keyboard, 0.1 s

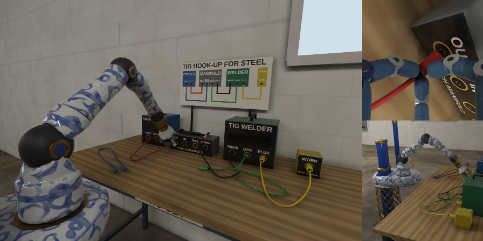R -48 305 1067, 30 76 58, 94 -32 -8, 12, tips 0 -13 132, 13 7 131, -12 6 132. Base. Camera 1216, 0 15 99, 100 -2 0

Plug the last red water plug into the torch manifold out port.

> d2 w3 x12 thumb 0 2 -2 index -3 -2 -3 middle 3 -2 -3
